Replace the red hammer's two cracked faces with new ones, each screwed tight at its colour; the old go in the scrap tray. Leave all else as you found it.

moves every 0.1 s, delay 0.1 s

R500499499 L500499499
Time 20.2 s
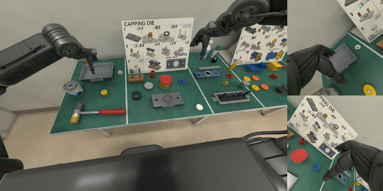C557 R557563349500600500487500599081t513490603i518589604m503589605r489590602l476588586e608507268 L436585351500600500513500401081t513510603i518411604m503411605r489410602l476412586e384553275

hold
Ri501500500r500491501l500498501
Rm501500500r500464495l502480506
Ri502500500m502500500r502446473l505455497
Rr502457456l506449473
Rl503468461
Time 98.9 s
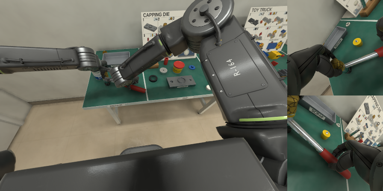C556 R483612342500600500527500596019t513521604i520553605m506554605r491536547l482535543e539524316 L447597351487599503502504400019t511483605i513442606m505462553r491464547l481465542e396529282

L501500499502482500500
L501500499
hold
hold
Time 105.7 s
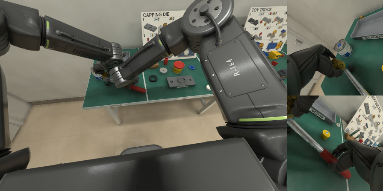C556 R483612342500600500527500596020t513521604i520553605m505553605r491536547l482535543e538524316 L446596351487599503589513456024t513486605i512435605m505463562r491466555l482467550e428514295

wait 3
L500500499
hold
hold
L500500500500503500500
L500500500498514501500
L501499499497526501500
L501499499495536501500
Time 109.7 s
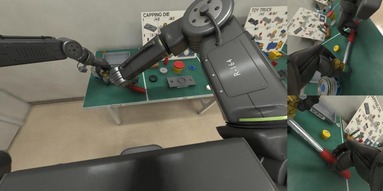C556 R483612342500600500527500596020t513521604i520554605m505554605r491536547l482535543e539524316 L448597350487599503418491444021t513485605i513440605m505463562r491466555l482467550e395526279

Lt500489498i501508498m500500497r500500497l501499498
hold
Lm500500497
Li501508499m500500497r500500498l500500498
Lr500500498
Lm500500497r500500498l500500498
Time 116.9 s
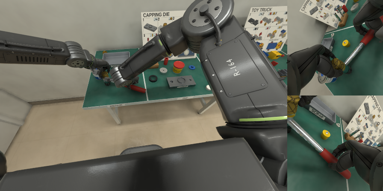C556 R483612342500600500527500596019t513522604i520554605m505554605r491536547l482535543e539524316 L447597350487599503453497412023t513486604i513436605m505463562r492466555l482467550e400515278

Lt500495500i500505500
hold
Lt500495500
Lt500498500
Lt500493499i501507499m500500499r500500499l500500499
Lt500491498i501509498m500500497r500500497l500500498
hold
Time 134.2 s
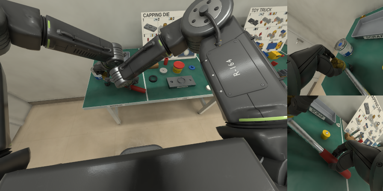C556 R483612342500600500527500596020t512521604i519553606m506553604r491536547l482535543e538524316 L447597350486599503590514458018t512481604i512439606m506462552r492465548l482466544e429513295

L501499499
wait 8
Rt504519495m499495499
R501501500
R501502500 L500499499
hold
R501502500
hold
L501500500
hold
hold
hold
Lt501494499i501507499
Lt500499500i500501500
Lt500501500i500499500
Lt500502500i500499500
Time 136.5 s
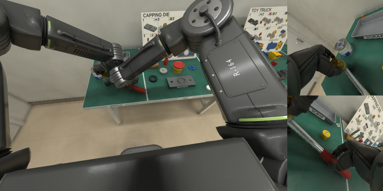C556 R483612342500600500527500596019t513522604i519553606m505554605r491536547l482535543e538524316 L447597350486599503590514458020t512482605i512437606m506462552r492465548l482466544e429514295

Lt500502500i500498500
Lt500503500i500498500
Li500497500
hold
Li500500499m500501504r500501503l500501503
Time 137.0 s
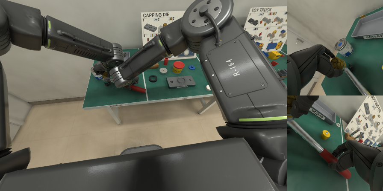C556 R483612342500600500527500596019t513522604i519554606m505554605r491536547l482535543e538524316 L447597350486599503590514458024t512485605i512434606m506462552r492465548l482466544e429514295

Lm500502506
Li500502500m500501506
Li500501500m500500505r500500504l500500504
Rt503518494i500490496m500494498 Lm500499504r500500504
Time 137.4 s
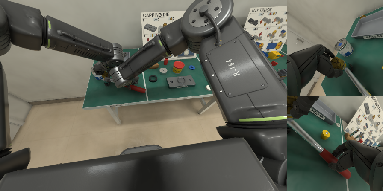C556 R483612342500600500527500596019t513522604i519554606m505554605r491536547l482535543e538524316 L447597350486599503590514458023t512486604i512435605m506464558r492466551l482467546e429514295

hold
Lr500500502
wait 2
L500499499499505500500
L500499499498517501500
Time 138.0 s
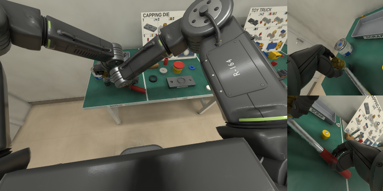C556 R483612342500600500527500596019t513522604i521554605m505554605r491536547l482535543e538525316 L446597350486599503590514458024t512486604i512436605m506463562r492466555l482467550e429514295

L500499499496529501500
L500500499495537501500
L500500499495540501500
L501500499495541501500
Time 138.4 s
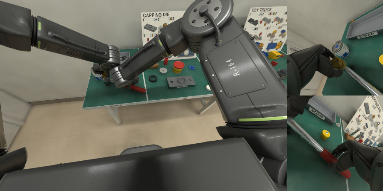C556 R483612342500600500527500596019t513522604i521554605m505554605r491536547l482535543e538525316 L446597350486599503577513437024t512486604i512436605m506463562r492466555l482467550e424512293

L501499499495542501500
L501499499494542501500
L500499499494542501500
L500499499494542501500
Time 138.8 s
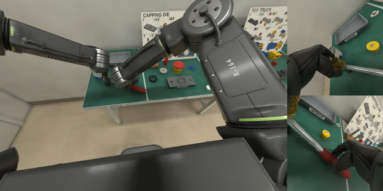C556 R483612342500600500527500596019t513522604i521554605m505554605r491536547l482535543e538525316 L447597350486599503541509409024t512486604i512435605m506463562r492466555l482467550e415511288

L500499499495542501500
L500499499495542501500
L500500499495542500500
L501499500495541500500
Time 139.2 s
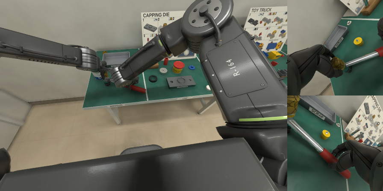C556 R483612342500600500527500596019t513522604i521554605m505554605r491536547l482535543e538525316 L447597350486599503497502400024t512486604i512435605m506463562r492466555l482467550e406512282

L501499500495539500500
L501499501496538501500
L501498501496536501500i500501500
L500498501497535501500
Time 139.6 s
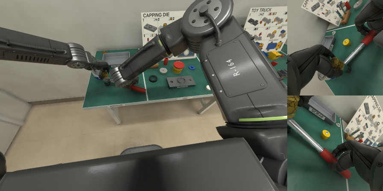C556 R483612342500600500527500596019t513522604i521554605m505554605r491536547l482535543e539525316 L447597349486599502454496411024t512486604i512435605m506463562r492466555l482467550e403511279

L500499500496534500500
L500499500496531500500
L500499499497523500500m500500501
L501499499
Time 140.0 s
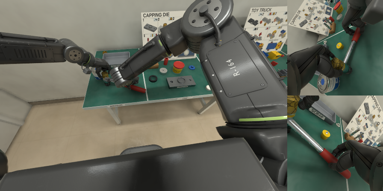C556 R483612342500600500527500596019t513522604i521554605m505554605r491536547l482535543e539525316 L447597350486599503426492433023t512486604i512436605m506463562r492466555l482467550e397520278

hold
hold
L501500499
hold
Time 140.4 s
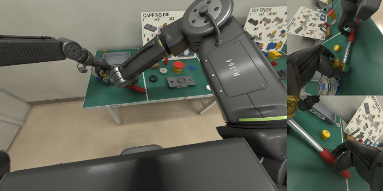C556 R483612342500600500527500596019t513522604i521554605m505554605r491536547l482535543e539525316 L447597350487599503419491442023t512486604i512436605m506463563r492466555l482467550e395524278

hold
Lt500497500i500503500
L502500499t500495500i500505500
L501500499i500505500
Lt500495500i500499500
Rt503518495i498490497m500493497 Lt501497499i501504499
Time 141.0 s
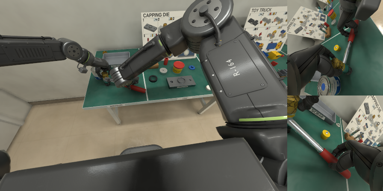C556 R483612342500600500527500596019t513522604i521554605m505554605r491536547l482535543e539525316 L447597349487599503419491442019t512483605i512439605m506463563r492466555l482467550e395524279

Lt501492498i501509498m500500498r500500498l500500499
Lt501492498i501510498m500500497l501500498
Lr500500497
Lm500500497l501500498
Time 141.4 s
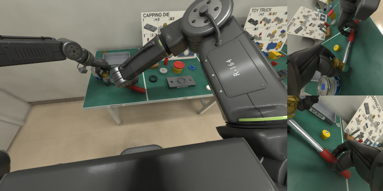C556 R483612342500600500527500596019t513522604i520554605m506554605r491536547l482535543e539525316 L447597349487599503419491442018t513482604i513439605m506463561r492466554l482467549e395524279

Lr500500498l500500498
Lm500500497r500500498l500500498
hold
Lm500500497r500500498l500500498
hold
Lm500500498r500500498l500499498
Lm500500498r500499498
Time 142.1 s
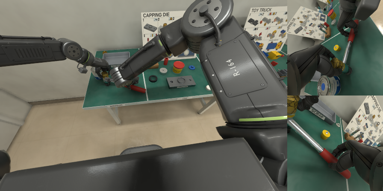C556 R483612342500600500527500596019t513522604i520554605m506554605r491536547l482535543e539525316 L447597349487599503419491442018t513481604i512439605m506463555r492466549l482467545e395524278

hold
hold
hold
Lm500499499r499499499l500499499
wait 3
L501499500501497500500
L501499500502488500500
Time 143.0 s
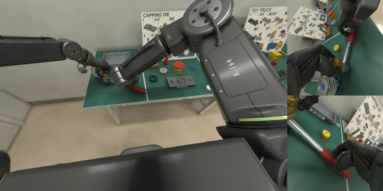C556 R483612342500600500527500596019t513522604i520554605m506554605r491536547l482535543e539525316 L447597349487599503419491442018t513481604i513439605m506462552r491465547l482465543e395524278

L501499499503478499500
L500499499504470499500
L501499499504467499500
L501499499505462499500
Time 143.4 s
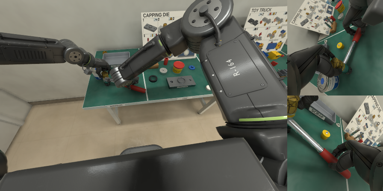C556 R483612342500600500527500596019t513522604i520554605m506554605r491536547l482535543e539525316 L447597350487599503434494425018t512481604i513439605m506462552r491465547l482465543e398518278

L501499499506457499500
L501499499507453498500
L501498501508451498500
L500498501508450498500
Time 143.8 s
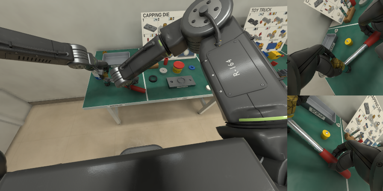C556 R483612342500600500527500596019t513521604i520553605m506553604r491536547l482535543e538525316 L447597349486599502474498404018t512481604i513439605m506462552r491465547l482465543e404510280

L501499501508452498500
L500499500506464499500
L501499499504479500500
hold
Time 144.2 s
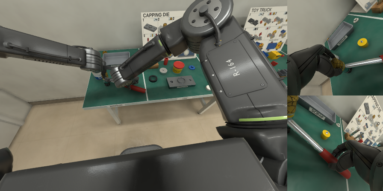C556 R483612342500600500527500596019t513521604i520553605m506553604r491536547l482535543e538525316 L447597350487599503521506402019t513482604i513439605m506462552r491465547l482465543e408513284

hold
hold
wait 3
Le497504500
L501498499
